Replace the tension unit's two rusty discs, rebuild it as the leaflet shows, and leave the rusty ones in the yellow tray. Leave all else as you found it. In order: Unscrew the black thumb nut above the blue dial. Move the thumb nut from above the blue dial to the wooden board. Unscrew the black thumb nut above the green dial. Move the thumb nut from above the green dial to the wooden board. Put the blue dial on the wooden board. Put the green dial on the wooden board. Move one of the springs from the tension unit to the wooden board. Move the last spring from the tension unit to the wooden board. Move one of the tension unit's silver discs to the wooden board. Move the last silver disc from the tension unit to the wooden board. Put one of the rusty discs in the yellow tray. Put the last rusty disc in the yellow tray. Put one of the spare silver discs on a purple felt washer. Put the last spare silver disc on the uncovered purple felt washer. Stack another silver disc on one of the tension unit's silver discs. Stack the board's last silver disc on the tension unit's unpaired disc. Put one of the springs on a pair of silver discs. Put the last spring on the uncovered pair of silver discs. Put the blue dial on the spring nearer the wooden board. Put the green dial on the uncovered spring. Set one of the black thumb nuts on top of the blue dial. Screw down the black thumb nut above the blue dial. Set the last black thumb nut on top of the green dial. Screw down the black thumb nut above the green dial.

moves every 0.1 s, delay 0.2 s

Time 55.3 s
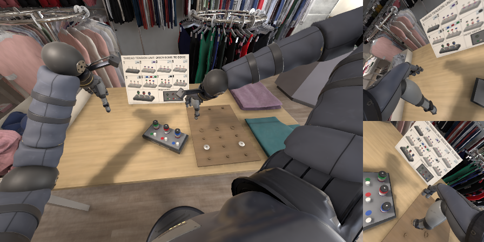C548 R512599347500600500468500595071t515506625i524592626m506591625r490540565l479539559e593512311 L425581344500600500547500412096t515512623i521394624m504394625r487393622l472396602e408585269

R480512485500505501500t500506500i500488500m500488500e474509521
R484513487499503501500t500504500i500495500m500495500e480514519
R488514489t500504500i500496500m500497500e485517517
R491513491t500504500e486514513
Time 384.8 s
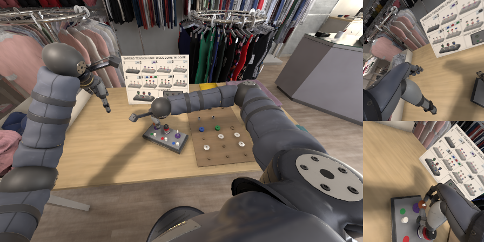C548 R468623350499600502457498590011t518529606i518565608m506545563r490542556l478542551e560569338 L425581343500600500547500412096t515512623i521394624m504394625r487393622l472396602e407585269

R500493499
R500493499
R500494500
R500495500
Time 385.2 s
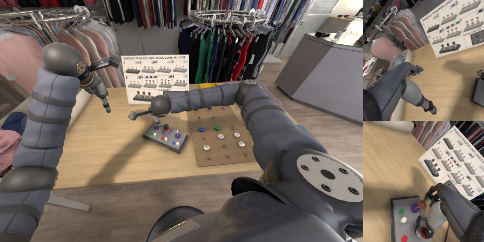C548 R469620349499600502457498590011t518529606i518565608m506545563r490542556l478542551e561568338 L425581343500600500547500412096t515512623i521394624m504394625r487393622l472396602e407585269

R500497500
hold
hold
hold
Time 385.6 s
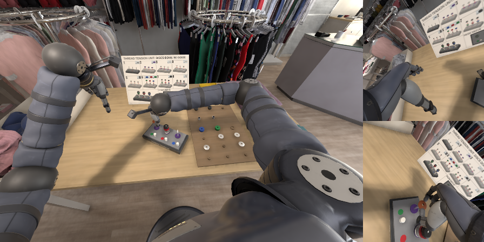C548 R469619350499600502457498590011t518529606i518565608m506545563r490542556l478542551e561567338 L425581343500600500547500412096t515512623i521394624m504394625r487393622l472396602e407585269

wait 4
R500498500i501495497r500501500
R500495500
R501490500
R503487502e503490501
R507489506
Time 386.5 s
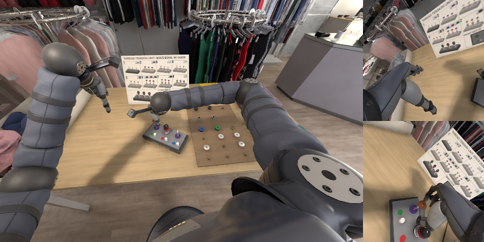C548 R469617350499600502457498590011t518528607i518565607m506545563r490543556l478542551e561567338 L425581343500600500547500412096t515512623i521394624m504394625r487393622l472396602e407585269

R512492511
R517495516
R520499519
R524500522
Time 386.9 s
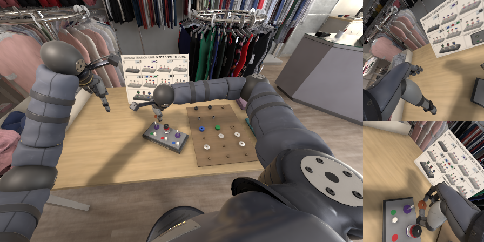C548 R473612353499600502457498590011t518528607i518565607m506545563r490543556l478542551e564563338 L425580343500600500547500412096t515512623i521394624m504394625r487393622l472396602e408585269

R528500525
R531500527e527495491
R533501529e526495490
R534501529e525497489
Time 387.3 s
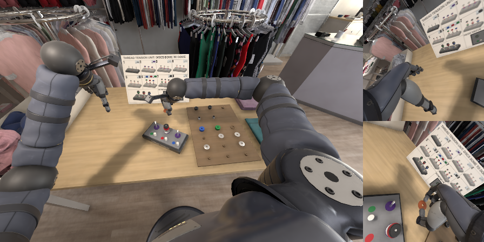C548 R484612364499600501457498590011t518528607i518565607m506545563r490543556l478542551e575562335 L425580343500600500547500412096t515512623i521394624m504394625r487393622l472396602e408585269

R535501528
R534500527
R532499527
R532499529
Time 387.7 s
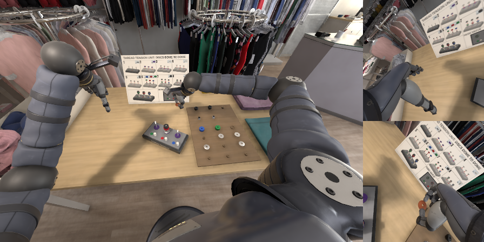C548 R499613376499600501457498590011t518528607i518565607m506545563r490543556l478542551e587561330 L425580343500600500547500412096t515512623i521394624m504394625r487393622l472396602e407585269

R533501531
R532501532501501500500
R531501531502503500500e506497496
R530501532503507501500e505496497
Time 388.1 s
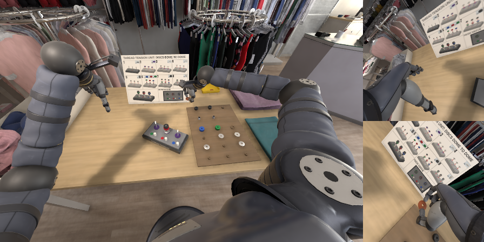C548 R513613390499600502457498590011t518528607i518565607m506545563r490543556l478542551e594561326 L425580343500600500547500412096t515512623i521394624m504394625r487393622l472396602e408585269

R530501533505510501500
R529500533506512501500
R528498533507512502500
R527499532507512502500
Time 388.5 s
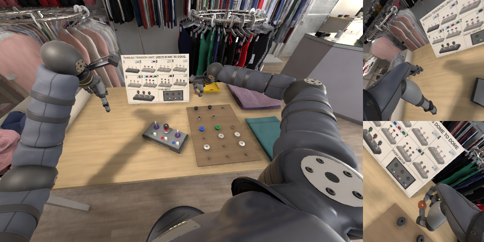C548 R527613404498600507468493594011t518528607i518565607m506545563r490543556l478542551e596560325 L425580343500600500547500412096t515512623i521394624m504394625r487393622l472396602e408585269

R526500532507512501500
R525501534506511501500
R525501537506511502500
R526502537507512502500
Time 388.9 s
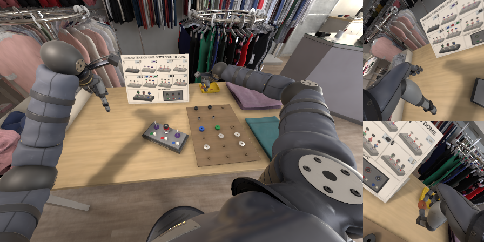C548 R539613420498599517486483597011t518528607i518565607m506545563r490543556l478542551e595561325 L425580343500600500547500412096t515512623i521394624m504394625r487393622l472396602e407585269

R525503536507512501500e483503510
R521503533506511501500
R517503529505510501500t500504499i500498500
R513506525505509501500
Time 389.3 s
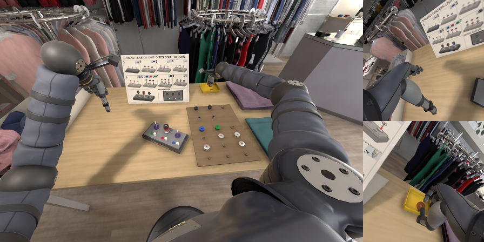C548 R550614436499597526503474597006t518532605i519561605m506545563r490543556l478542551e589564329 L425580343500600500547500412096t515512623i521394624m504394625r487393622l472396602e407585269

R511510521505507501500t499497501i499502502m500499512r500497510l501497508
R510513517503504500500t500499500i500499501m500499510r500497509l501497507
R509513515t500499501i500501501m500500508r500498507l500498506
R506514511t500503499i500498499m500500501r500500501l500500501
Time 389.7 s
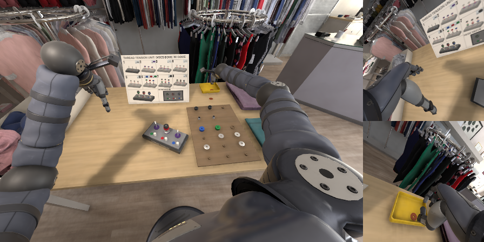C548 R556618447501595532515468594005t518532605i518561607m506543569r490541562l479540556e580567333 L425580343500600500547500412096t515512623i521394624m504394625r487393622l472396602e408585269

R504513507t500500501i500501501m500500502r500500501l500500501
R503509504l500500501
R502506502
hold
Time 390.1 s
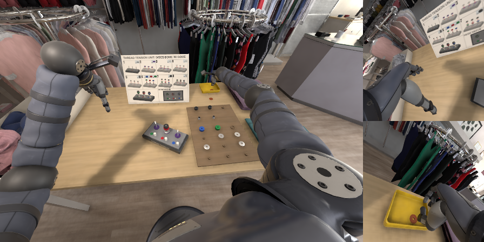C548 R559623451501595532515468593004t518533606i518561607m506543574r490540565l479539559e571570335 L425580343500600500547500412096t515512623i521394624m504394625r487393622l472396602e408585269

hold
hold
hold
hold
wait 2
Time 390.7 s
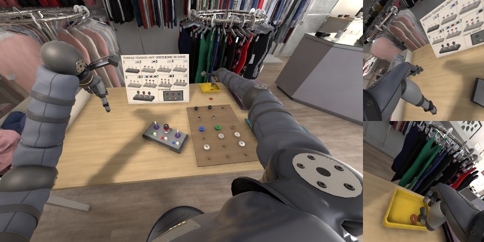C548 R559624452501595533515468593005t518533606i518562608m506543574r490540566l479539559e569571336 L425580343500600500547500412096t515512623i521394624m504394625r487393622l472396602e407585269

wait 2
R500500497499500500500t500499500
R500500494498500500500t500497500i499502500
R498500489497500500500
R497501483495500500500t499496500i499504500
R497501476493499500500t500497500
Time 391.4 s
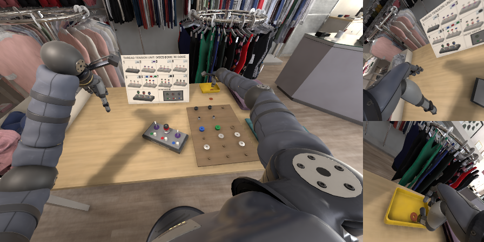C548 R559624450501595531515470594007t518531606i518563608m506543575r490540566l479539559e571571335 L425580343500600500547500412096t515512623i521394624m504394625r487393622l472396602e408585269

R497500471491499501500t500496500i500504500
R496500470490499501500t500496500i500504500e523490491
R495500470490499500500t499496500e519490492
R495501471490499500500t499496500i499504499e516493492
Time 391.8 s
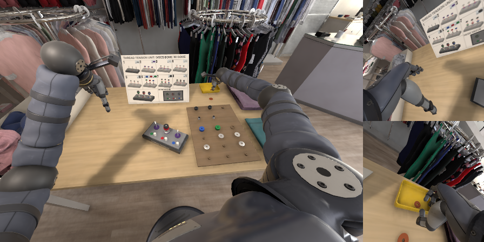C548 R558625439501598520515480597014t517527606i517567608m506543575r490540566l479539559e582569332 L425580343500600500547500412096t515512623i521394624m504394625r487393622l472396602e407585269

R495503474491499500500t499496500
R496507480493499500500t500497500i500503500
R497511486495499500500
R498513492497499500500i500501500
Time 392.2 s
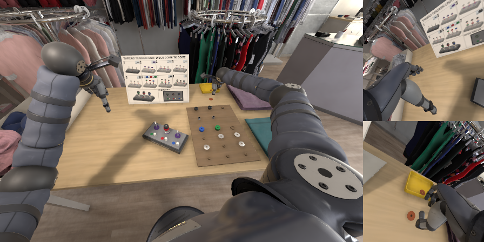C548 R556627426501600507513493599021t516522606i517572607m506543575r490540566l479539559e589566328 L425581344500600500547500412096t515512623i521394624m504394625r487393622l472396602e407585269

R499515496
R499516499
R500514500
R500511500
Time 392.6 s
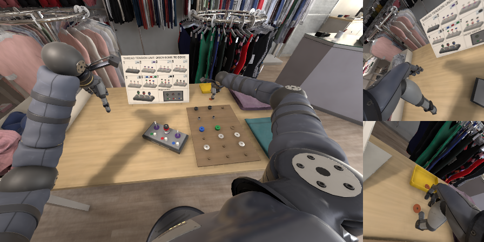C548 R555633423501600504512496599022t517521606i517573607m506543575r490540566l479539559e590567328 L425581343500600500547500412096t515512623i521394624m504394625r487393622l472396602e407585269

R500507500
R500503500
hold
hold
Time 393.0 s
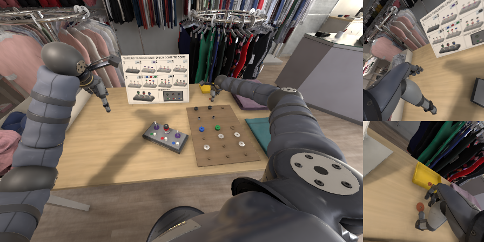C548 R555637423501600504512496599022t517521606i517573607m506543575r490540566l479539559e589569328 L425581343500600500547500412096t515512623i521394624m504394625r487393622l472396602e407585269

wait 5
R500502499
R501504499
R501506499t500503500i500497500m500500499r500500499l500500499
R500507499t500502500i500498500m499500500r499500500l501500500
R499506499t500502500i500498500m500500499
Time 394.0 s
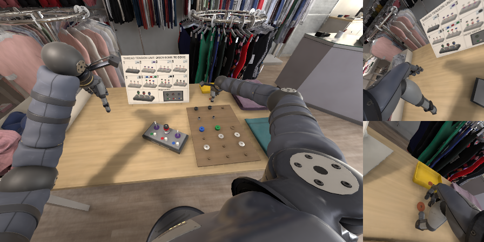C548 R555638423501600504512496599022t517521606i517573607m506543575r490540566l479539559e589570328 L425581343500600500547500412096t515512623i521394624m504394625r487393622l472396602e407585269

R499504499t500499500i500501500m500500501r500500501l500500501
R499502499t500499500i500501500m500500501
Rm500500501
hold
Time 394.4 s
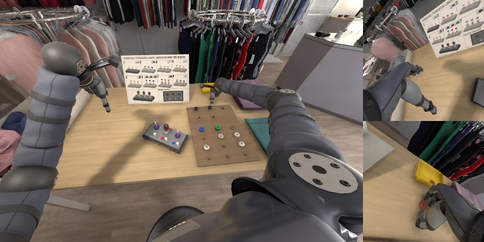C548 R555641422501600504512496599019t517523606i517571607m506543574r490540566l479539559e589571328 L425581343500600500547500412096t515512623i521394624m504394625r487393622l472396602e407585269

R500500500m500500499
hold
hold
Rt500501500
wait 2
Rt500503500i500497500
Rt500501500i500499500l500500499
Rt500504499i500497499m500500498r500500498l500500498
Rt500504499i500496499m500500497r500500497l501500497
Rm500500497r500500497
Rt500503500i500497500m500500497r500500497l501501497
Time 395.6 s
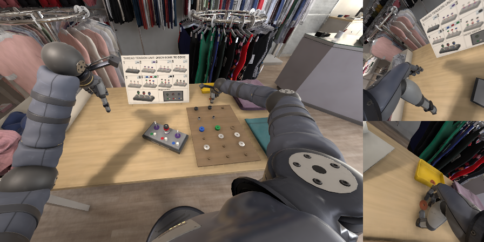C548 R555641422501600504512496599016t517525606i517569607m506543573r490540565l478539558e589571328 L425581343500600500547500412096t515512623i521394624m504394625r487393622l472396602e407585269

Rt500502501i500497501m500500503r500500503l500500503
Ri500496501l500500503
R501500500t500499500i500499500r500500503
Rt501501499i501498498m500500498r500501498l500500499
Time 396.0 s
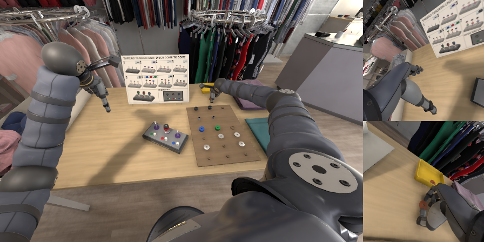C548 R555641423501600504512496599011t517529606i517566608m506543572r490540565l479539558e589571328 L425581343500600500547500412096t515512623i521394624m504394625r487393622l472396602e407585269

Rm500500497r500500497l500500497
Rt501504499i501496499m500500497r500500497
Ri500496499m500500497r500500497l501500497
Rt500502500m500500497r500500497
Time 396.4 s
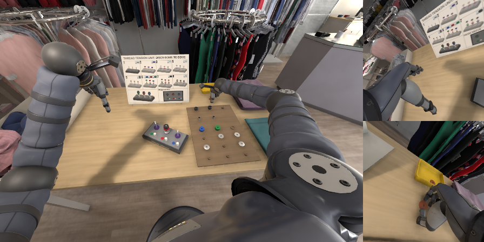C548 R555641423501600504512496599011t518529606i518565607m506543571r490540564l479539557e589571328 L425581343500600500547500412096t515512623i521394624m504394625r487393622l472396602e407585269

Rt500501500i500498500m500500497l500501498
Rm500501498r500501498
Ri500498499
Rr500501500
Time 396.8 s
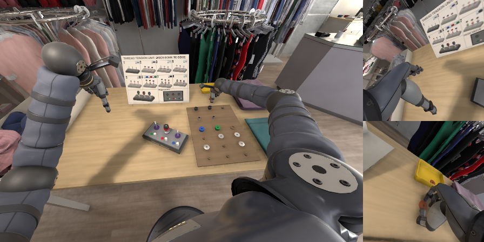C548 R555641423501600504512496599010t518529606i518565608m506543568r490540560l479540554e589571328 L425581344500600500547500412096t515512623i521394624m504394625r487393622l472396602e407585269

hold
hold
R499499500
R499498500m500500501l500500501
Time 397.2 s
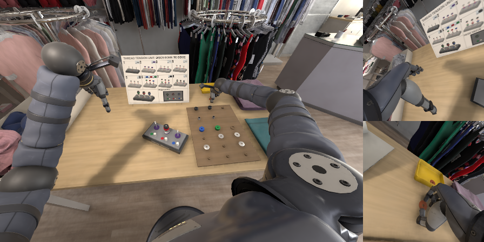C548 R555641423501600504512496599011t518529606i517565607m506544567r490541560l479540554e589571328 L425581343500600500547500412096t515512623i521394624m504394625r487393622l472396602e407585269

R499496500
R500495499
R500494499
R500495500
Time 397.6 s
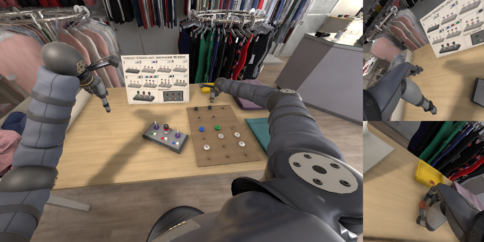C548 R555640422501600504512496599011t518529606i517565607m506544568r490541560l478540555e589571328 L425581343500600500547500412096t515512623i521394624m504394625r487393622l472396602e407585269

R500495501
R500496501
R500497500
hold
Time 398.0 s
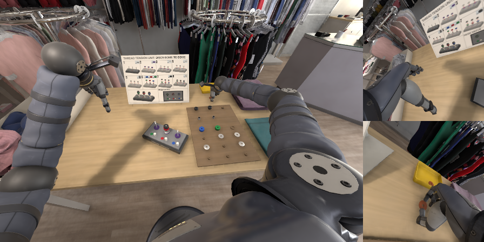C548 R555638423501600504512496599011t518529606i517565607m506544568r490541560l478540555e589570328 L425581343500600500547500412096t515512623i521394624m504394625r487393622l472396602e407585269

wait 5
Rt499501499
hold
R500499500
R500498500
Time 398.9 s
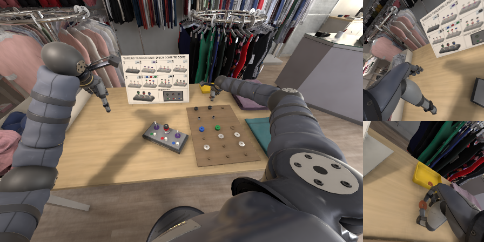C548 R555637423501600504512496599011t518529606i517565607m506544568r490541560l478540555e590570328 L425581343500600500547500412096t515512623i521394624m504394625r487393622l472396602e407585269

R500495500
R499490500
R499486501
R499483502
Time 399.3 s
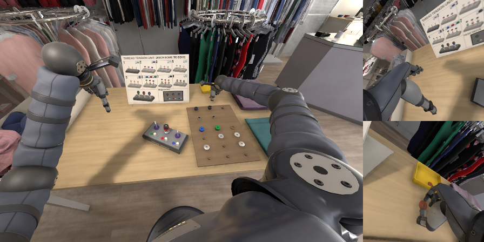C548 R555636423501600504512496599011t517529606i517565607m506544568r490541560l478540555e590569327 L425581343500600500547500412096t515512623i521394624m504394625r487393622l472396602e407585269

R499481505e499491502
R498483510502500500500e495492504
R496487515504500500500
R495494520506499500500
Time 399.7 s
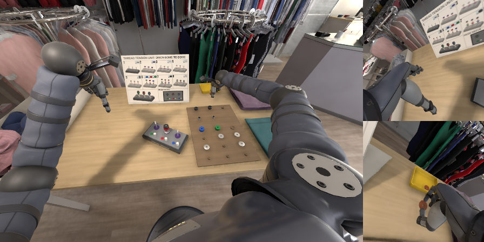C548 R555629424501600504512496599011t517529606i517565607m506544568r490541560l478540555e590566328 L425580343500600500547500412096t515512623i521394624m504394625r487393622l472396602e407585269

R495498524507499500500
R494499525508500500500
R494499524508500500500t499502499i501496499
R495499523508499499500l500500499
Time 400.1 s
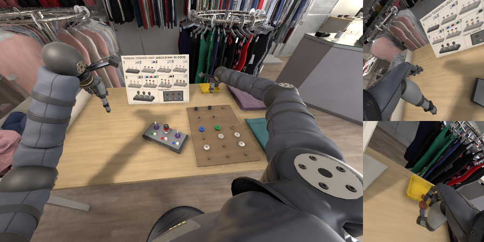C548 R553626433500599512511488599011t517529606i517565607m506544568r490541560l478540555e584567331 L425581343500600500547500412096t515512623i521394624m504394625r487393622l472396602e407585269

R496500522508499499500t500503499i501495498m500500499r499501499
R497501520507500500500t500503499m500500498r499501498l500501498
R498503516505500500500
R498505511504500500500
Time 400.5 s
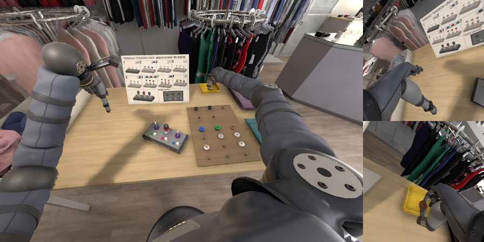C548 R550626444501597523510477597011t517529606i518565608m506544568r490541560l478540554e575570334 L425581343500600500547500412096t515512623i521394624m504394625r487393622l472396602e407585269

R499506507
R500507505
R500508504
R499507503
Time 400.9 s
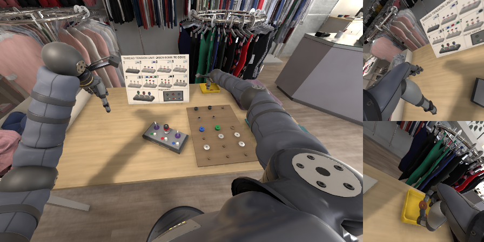C548 R550628449501596528511472595011t517529606i518565608m506544566r490542558l478541553e567572336 L425581343500600500547500412096t515512623i521394624m504394625r487393622l472396602e407585269

R499505501
hold
hold
R501499500
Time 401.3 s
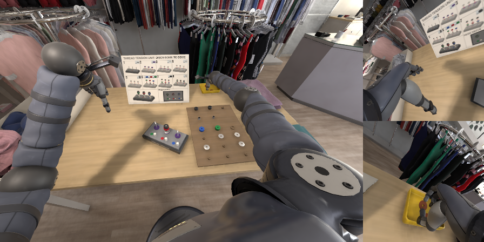C548 R549631450501596528511472595011t517529606i518565608m506544566r490542558l478541553e563574336 L425581343500600500547500412096t515512623i521394624m504394625r487393622l472396602e408585269

hold
Rt500502499i500497499
Rt500501500i500499500
Rt500499500i500501500
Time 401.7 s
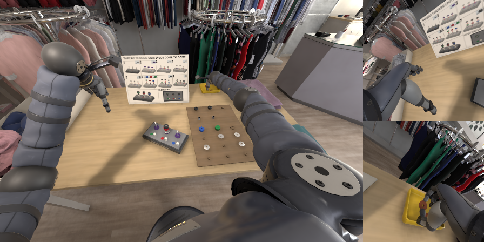C548 R550631450501596529511472595011t517529606i518565608m506544566r490542558l478541553e562574337 L425581343500600500547500412096t515512623i521394624m504394625r487393622l472396602e407585269

Rt500497501i500503500
Rt500497500
Rm500500502r500500502l500500501
Rm500499505r500499504
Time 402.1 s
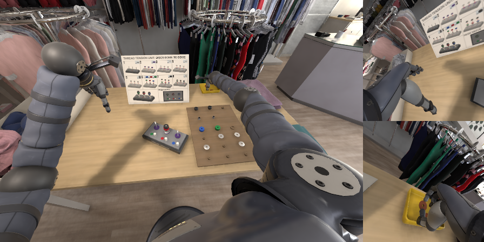C548 R550631450501596529511472595013t517528607i518566608m506544566r490542558l478541553e562574337 L425581343500600500547500412096t515512623i521394624m504394625r487393622l472396602e407585269

Rm500500506r500499504l501497503
Rt500496500i499505500m500500505r500499504l501498504
Rm500500503r500499503l500500502
Rm500500502r500500502l500500502
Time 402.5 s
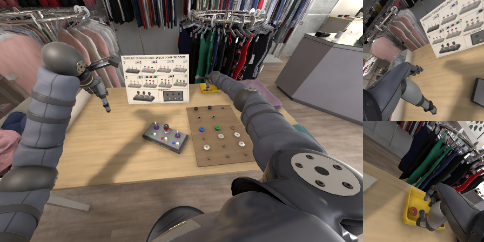C548 R550631450501596529511472595015t517526607i517568608m506544570r490541562l478540555e562574336 L425581343500600500547500412096t515512623i521394624m504394625r487393622l472396602e407585269

Ri500501500r500500502l500500502
hold
Rl501500502
hold
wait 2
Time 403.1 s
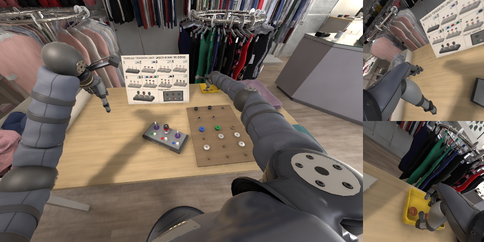C548 R550631450501596529511472595022t517522607i517573608m506544574r490540566l479539560e562574337 L425581343500600500547500412096t515512623i521394624m504394625r487393622l472396602e407585269

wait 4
R500499500 L500499500
R500495500e499494501 L500495500e500496500
R500489500e499487501 L500489500e500489500
R500482499e500482500 L500482499e500483500
R500477499e501479500 L500477499e500478500
R500473499e503476500 L500473499e500475501
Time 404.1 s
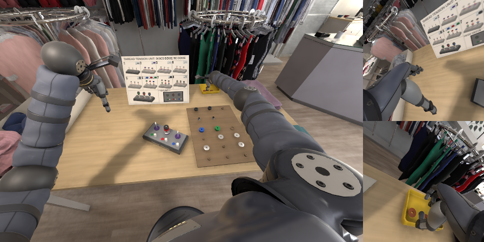C548 R550630451501596529511472595022t517522607i517573608m506544574r490540566l479539560e562574336 L425580344500600500547500412096t515512623i521394624m504394625r487393622l472396602e408585269

R500474500e503476500 L500475500e500476501
R500478500e501478500 L500478500e500479501
R499480500e500480500 L500480500e500480500
R499480500e500480500 L500480500e500480500
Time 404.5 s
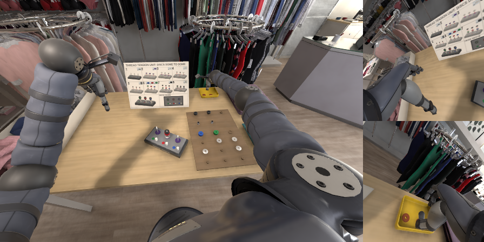C548 R550629451501596529511471595022t517522607i517573608m506544574r490540566l479539560e563573337 L425579343500600500547500412096t515512623i521394624m504394625r487393622l472396602e408584269

R500480500e500481500 L500481500e500481500
R500482500e500482500 L500482500e500482500
R500483500e500483500 L500483500e500483500
R500483500e500484500 L500483500e500483499
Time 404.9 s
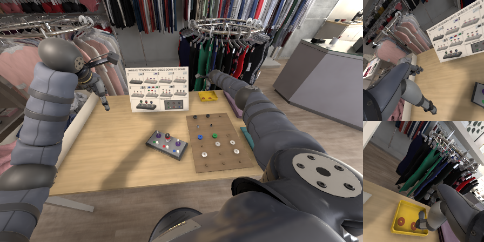C548 R550629451501596529511472595022t517522607i517573608m506544574r490540566l479539560e563573337 L425579344500600500547500412096t515512623i521394624m504394625r487393622l472396602e408584269

R500483499e500483500 L500483499e500483499
R500482499e499481500 L500482499e500482499
R500483500e497481500 L499483499e500482498
R499488500e496486500 L499489500e500487498
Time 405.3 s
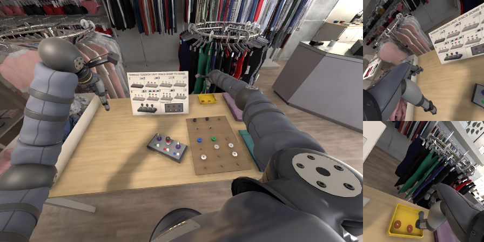C548 R550629450501596528511472595022t517522607i517573608m506544574r490540566l479539560e563573337 L425579343500600500547500412096t515512623i521394624m504394625r487393622l472396602e408584269

Re498494500 L500496500e500494499
hold
hold
hold
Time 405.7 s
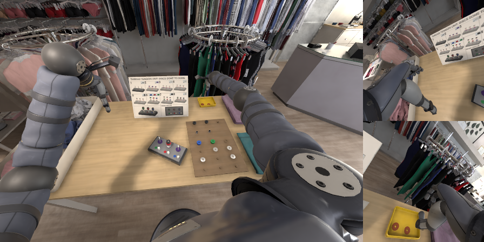C548 R549631451501596529511471595022t517522607i517573608m506544574r490540566l479539560e562574337 L425581344500600500547500412096t515512623i521394624m504394625r487393622l472396602e407585269

hold
hold
Rt500498504i500503506m500500505
Rt501490513i501514515m499505523
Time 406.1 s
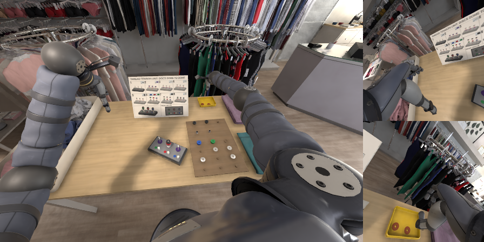C548 R549631451501596529511472595022t517522607i517573608m506544574r490540566l479539560e562574337 L425580343500600500547500412096t515512623i521394624m504394625r487393622l472396602e407585269

Rt501478517i502525516m499528544
Rt501471511i504527508m500554543
Rt500477503i506514501m501554524
Rt497489499i505506499m502532505
